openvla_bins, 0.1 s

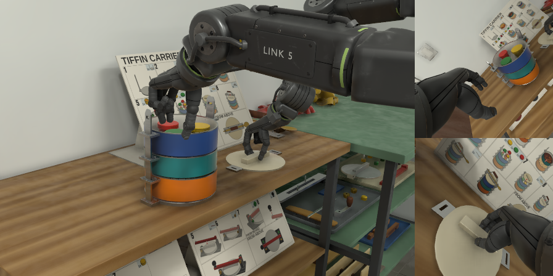R 127 45 1214, -3 95 30, -75 -22 62, 16, tips 13 25 104, 20 54 105, 4 54 105, -8 33 50, -18 33 45. L -51 -22 744, -15 89 44, 58 43 -69, 46, tips 13 -10 105, 20 -69 105, 6 -69 105, -8 -34 56, -18 -33 50. Base. Camera 414, 3 -95 -29

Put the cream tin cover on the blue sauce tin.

128 127 127 128 128 128 5 128 128 128 128 128 128 128 128 128 128 129 127 128 129 128 128 128 128 128 128 128 146 128 128 128 128 128 128 128 128 128 128 128 128 128 128 128 128 128 128
